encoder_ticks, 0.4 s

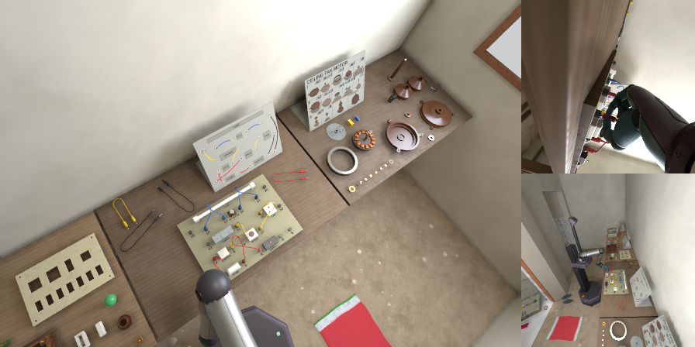R joints -10 76 19 124 38 -103 -76, 451 24 45, 49 -80 -35, 87 49 8, 1, tips 18 34 107, 19 54 109, 6 45 63, -11 43 56, -22 42 51. Torso joints 737. Base. Camera 355 14 1323, 35 -20 -91, -31 -95 9
1936,2916,2262,3464,2484,874,1183,1,18,34,107,19,54,109,6,45,63,-11,43,56,-22,42,51,737,0,0,2048

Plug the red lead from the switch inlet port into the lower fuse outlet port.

1933,2929,2258,3453,2481,873,1187,1,21,50,97,23,35,94,6,45,63,-11,44,56,-21,42,51,737,0,0,2048
